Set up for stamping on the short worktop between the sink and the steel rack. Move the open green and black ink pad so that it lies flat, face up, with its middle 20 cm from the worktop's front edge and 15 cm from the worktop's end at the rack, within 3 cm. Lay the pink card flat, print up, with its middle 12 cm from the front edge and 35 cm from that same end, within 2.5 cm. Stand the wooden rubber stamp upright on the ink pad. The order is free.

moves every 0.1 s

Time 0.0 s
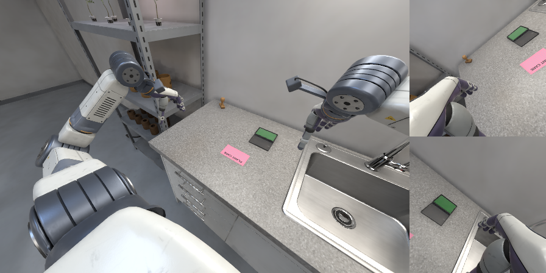C543 R577574329500600500563500578096t515488623i521606624m504606625r487607622l472604602e614538245 L465580367500600500437500422096t515512623i521394624m504394625r487393622l472396602e392581318

hold
B500502495
B500509482
B500517465
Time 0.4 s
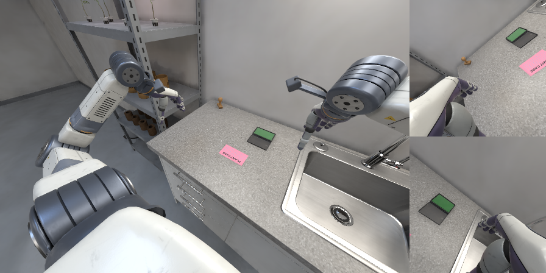C543 R577574330500600500563500578096t515488623i521606624m504606625r487607622l472604602e614538247 L465580367500600500437500422096t515512623i521394624m504394625r487393622l472396602e391582317

B500525449
B499531438
B497534432
B495533431
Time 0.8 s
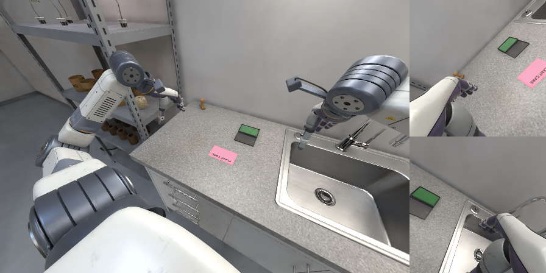C544 R577574329500600500563500578096t515488623i521606624m504606625r487607622l472604602e615538247 L465580367500600500437500422096t515512623i521394624m504394625r487393622l472396602e391581315

B495530437
B495525447
B495517462
B497508480
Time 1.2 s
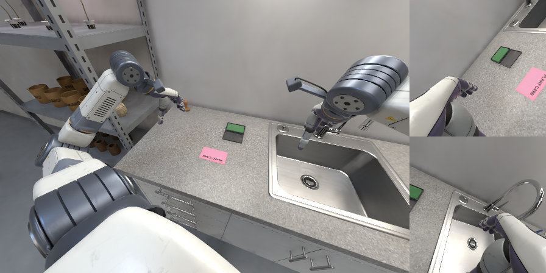C544 R577574329500600500563500578096t515488623i521606624m504606625r487607622l472604602e615538246 L465580367500600500437500422096t515512623i521394624m504394625r487393622l472396602e392581317

hold
hold
hold
hold
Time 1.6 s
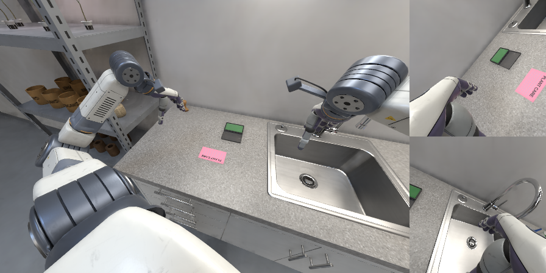C543 R577574329500600500563500578096t515488623i521606624m504606625r487607622l472604602e614538245 L465580367500600500437500422096t515512623i521394624m504394625r487393622l472396602e391581318

hold
hold
hold
hold
hold
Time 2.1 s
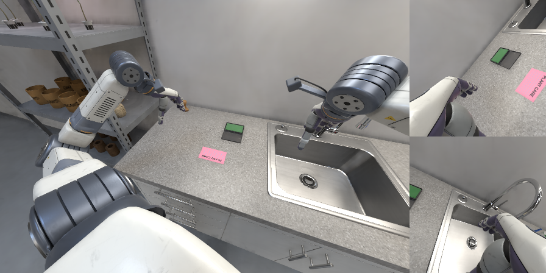C543 R577574329500600500563500578096t515488623i521606624m504606625r487607622l472604602e614538245 L465580367500600500437500422096t515512623i521394624m504394625r487393622l472396602e392581318

Lt500504499i500495498m500498499
Lt498512494i500491495m500491495r500495497l500498498
Lt501519489i500480487m500483489r500487492l499491494
Lt502519486i500481485m500482487r500483489l499487490
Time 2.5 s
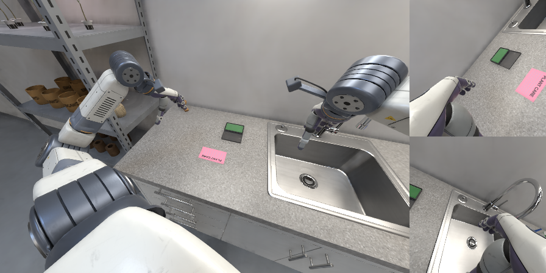C543 R577574329500600500563500578096t515488623i521606624m504606625r487607622l472604602e614538245 L465580367500600500437500422096t515527615i521380617m504381618r487384616l472392600e392581318

Lt500513489i500486488m500489491r500483488l497481483
Lt500506494i500493493m500492493l498487487
Lt497502497m500495496r500493494
Lt499500499r500497497l500497496
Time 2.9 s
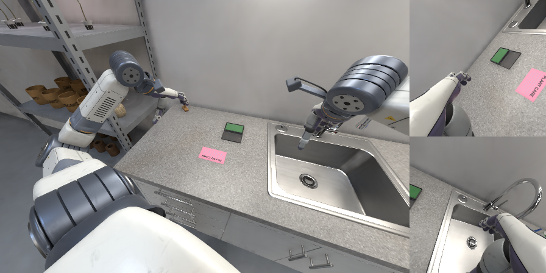C543 R577574329500600500563500578096t515488623i521606624m504606625r487607622l472604602e614538245 L465580367500600500437500422096t514536607i521370607m504370609r487370605l469376585e392581318

Lt500500499
Le504506502
Le509512505
Le512516506
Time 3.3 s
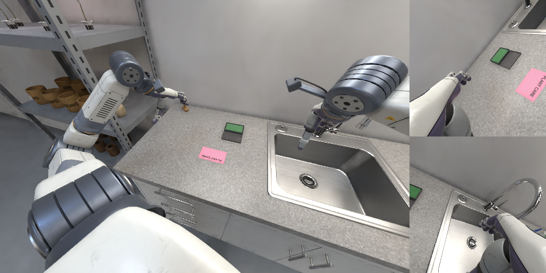C543 R577574329500600500563500578096t515488623i521606624m504606625r487607622l472604602e614538245 L465580367500600500437500422096t515536606i521370607m504370608r487369605l470376585e394584319

Le512516506
Le514515507
L505502502500502500500t500493508i500512510m500512510r500512510l502505506e512511507
L513507506501506500500t501490509i500505504m500503503r500506505l501503504
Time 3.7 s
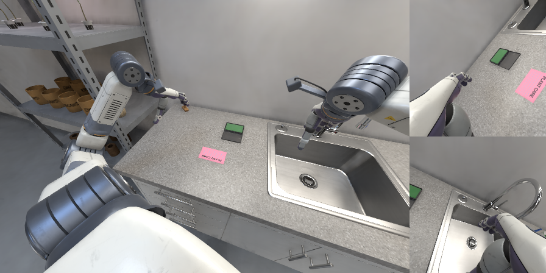C543 R577574329500600500563500578096t515488623i521606624m504606625r487607622l472604602e614538245 L467580367500600500436500423096t515533611i521376612m504375613r487375610l471379588e399590322

L523512512501510501500t500491506i500505503m500502501r500506504l501504504
L531516516502514501500t500499501i500505504m500505504r500505503l501505505
L537518519502516500500t500501500i500504504m500505504
L541521521503518500500t500501500i500504504m500505504e508484516
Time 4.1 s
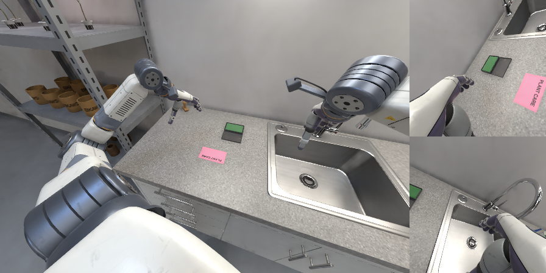C543 R577574329500600500563500578096t515488623i521606624m504606625r487607622l472604602e614538245 L480587374499600502421501438096t515528614i521380616m504379617r487381614l472385594e400585326

L542521521503519500500t500498501i500502501m500503502e517492520
L543522522503519500500t500497501e528506522
L543522522503518500500t500494503i500505502m500503501e538517522
L544522522503519500500t500498501i500500499m500501500
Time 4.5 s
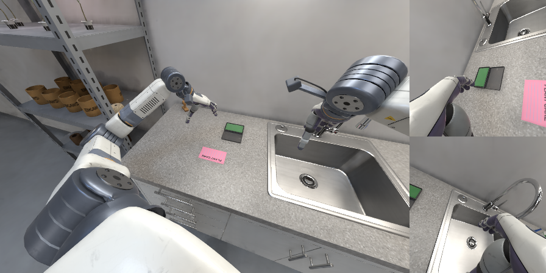C543 R577574329500600500563500578096t515488623i521606624m504606625r487607622l472604602e614538245 L498596383499600506408501461096t515524616i521384618m504383618r487381614l472385594e411585335

L544522521503519500500i500499499m500499499
L543521521503519500500m500499500
L543521521503519500500i500499500
L542521521503519500500
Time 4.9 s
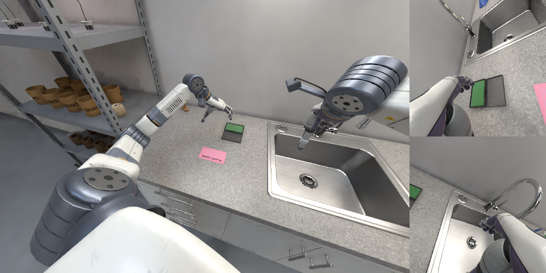C543 R577574329500600500563500578096t515488623i521606624m504606625r487607622l472604602e614538245 L516605392501600510401502489096t515524616i521382617m504382618r487381614l472385594e431592342

L542522521503518500500
L542521521503518500500
L540521520503518500500
L538521519503517500500
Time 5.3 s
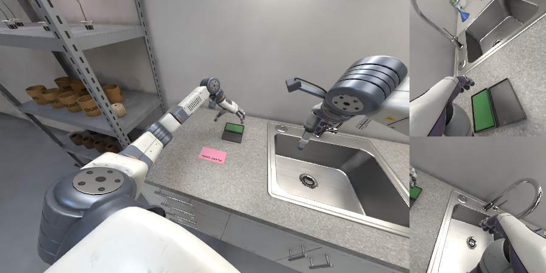C543 R577574329500600500563500578096t515488623i521606624m504606625r487607622l472604602e614538245 L533615401503599512401501515096t515524616i521382617m504382618r487381614l472385594e451591346

L532522516503515500500
L525521513503513500500
L517519509502509500500
L509517505501505500500
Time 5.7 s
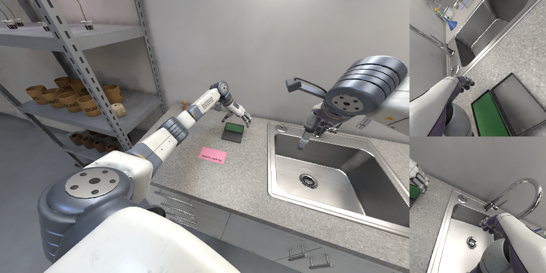C543 R577574329500600500563500578096t515488623i521606624m504606625r487607622l472604602e614538245 L543623406505599514405500531096t515524616i521382617m504382618r487381614l472385594e467588348

L503513502501502500500
hold
hold
hold
hold
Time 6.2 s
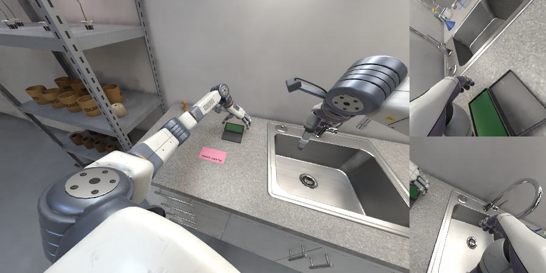C543 R577574329500600500563500578096t515488623i521606624m504606625r487607622l472604602e614538245 L543625406505599515405500532096t515524616i521382617m504382618r487381614l472385594e469588347

L499508499
L498515498
L498517498
L499513499
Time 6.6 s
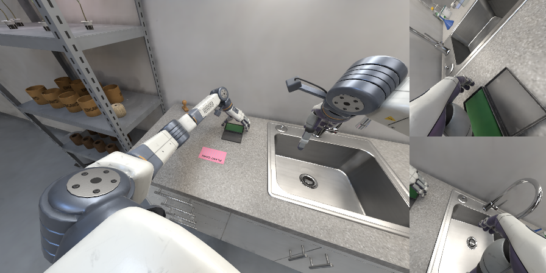C543 R577574329500600500563500578096t515488623i521606624m504606625r487607622l472604602e614538245 L542630405505599515405500532096t515524616i521382617m504382618r487381614l472385594e468590346

L500508499
L500503500
hold
hold
Lt500498502i500506504m500506504r500505504l500506504
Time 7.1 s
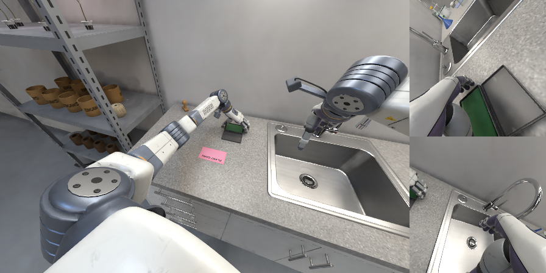C543 R577574329500600500563500578096t515488623i521606624m504606625r487607622l472604602e614538245 L542632405505599515405500532096t515524616i521382617m504382618r487381614l472385594e468591346

Lt500488507i500512507m500512507r500511507l500511508
Li500512507m500512506r500512507l500510507
Li500506504m500505503r500506503l500505504
Lt500496502i500502501r500506501l500503502
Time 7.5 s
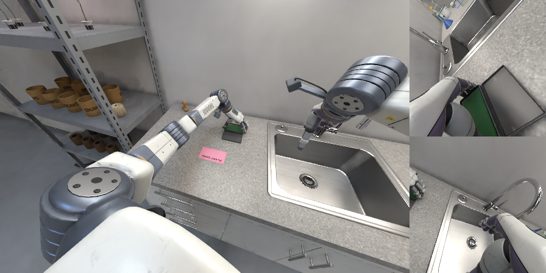C543 R577574329500600500563500578096t515488623i521606624m504606625r487607622l472604602e614538246 L542632405505599515405500532096t515517621i521390623m504392625r487392621l472396602e468591346

Lt500488504i500506502m500501500l500503502
Lt500480505i500510503m500504500r500503501l500502501
Lt500474506i500512504m500506501r500503501
Lm500505500
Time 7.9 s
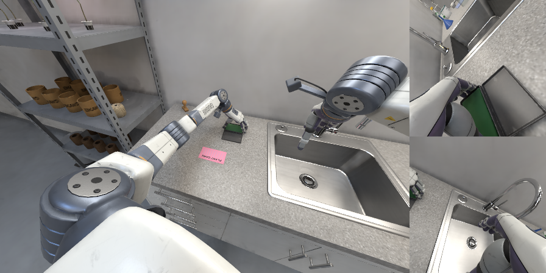C543 R577574329500600500563500578096t515488623i521606624m504606625r487607622l472604602e614538246 L542632405506599515405501532096t515516622i521391623m504394625r487394621l472400604e468591346

hold
L500500500
L499493500
L496484500
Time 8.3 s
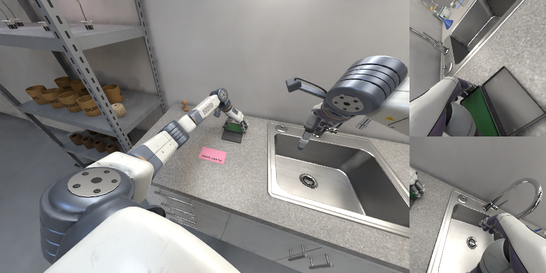C544 R577574329500600500563500578096t515488623i521606624m504606625r487607622l472604602e614538245 L542630405505599515405500532096t515516622i521391623m504394624r487394621l473401605e468591346

L486478497500496500500
L474479492500490500500
L463486490500485500500
L458493490500483500500
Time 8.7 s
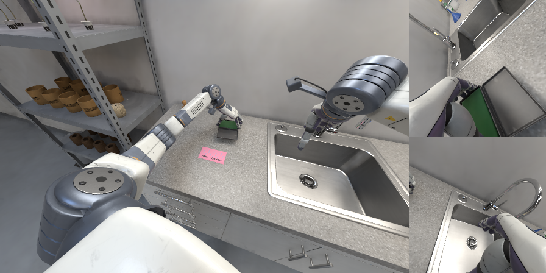C543 R577574329500600500563500578096t515488623i521606624m504606625r487607622l472604602e614538245 L530623402503599516401500517096t515516622i521391623m504394624r487394621l472400605e455594346

L457498489500481500500
L458500489499481500500
L458500489499481500500
L458500489500481500500
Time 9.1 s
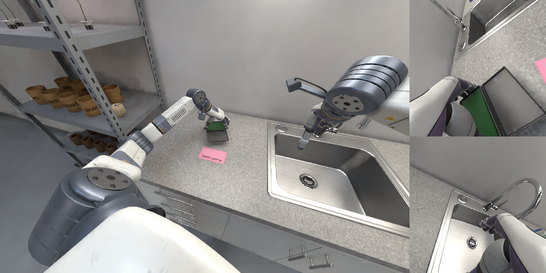C543 R577574329500600500563500578096t515488623i521606624m504606625r487607622l472604602e614538245 L512622398498599516401500489096t515516622i521392623m504394624r487394621l472400605e433597340

L457501488500481500500
L457501489499481500500
L458501489499482500500
L458501489500482500500e455479480
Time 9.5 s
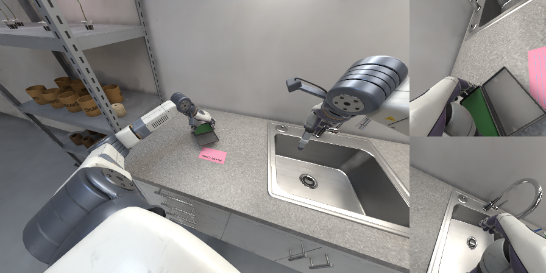C543 R577574329500600500563500578096t515488623i521606624m504606625r487607622l472604602e614538245 L494623393495599515407501463096t515516622i521392623m504394624r487394621l472400605e413594332

L458501489500481500500
L457500489500481500500
L459500489499482500500e468481477
L459501489499482501500e476500472
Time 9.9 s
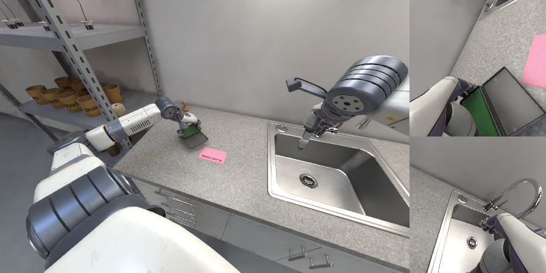C543 R577574329500600500563500578096t515488623i521606624m504606625r487607622l472604602e614538245 L477623389491599513421501439096t515516622i521392623m504394624r487394621l472400604e396584323

L458502489499481501500
L457502489500481501500
L456501489500481501500
L456502489499481501500
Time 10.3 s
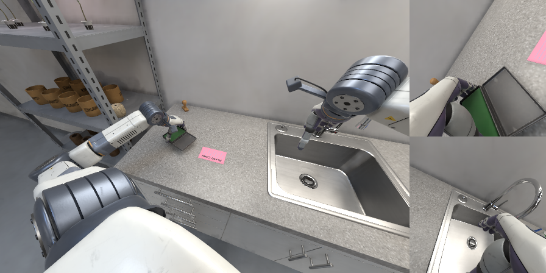C543 R577574329500600500563500578096t515488623i521606624m504606625r487607622l472604602e614538245 L459623384488599510440501420096t515516622i521392623m504394624r487394621l472400604e390591308

L457503489499481501500
L458504490499481501500
L464506491500483500500
L470508492500486500500
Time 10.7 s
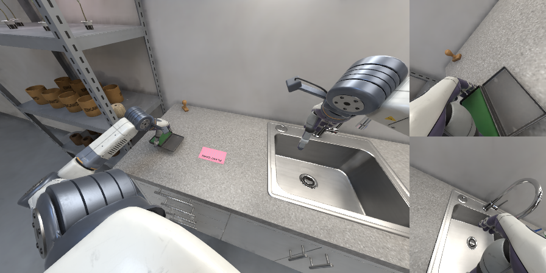C543 R577574329500600500563500578096t515488623i521606624m504606625r487607622l472604602e614538245 L443625380486599507462501407096t515516622i521392623m504394624r487394621l472399604e388599295

L481511494499492501500t500477505i499510503m500505501r501504501
L490513497499496501500
L497510500
hold
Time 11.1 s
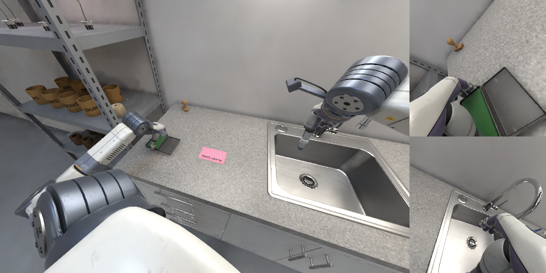C543 R577574329500600500563500578096t515488623i521606624m504606625r487607622l472604602e614538245 L439629379485599505468500405096t515516622i521392623m504394625r488394621l472399604e388602291

L500500500
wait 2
L500504500
L500509500
L500508500
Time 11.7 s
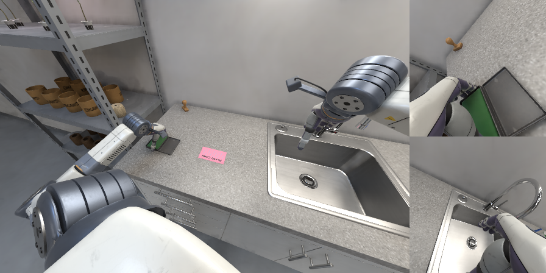C543 R577574329500600500563500578096t515488623i521606624m504606625r487607622l472604602e614538245 L438631379485599505468500405096t515516622i521392623m504394625r488394621l472399604e389602290

L500505500
hold
hold
hold
Lt500482505i500505502m500503501r500502500
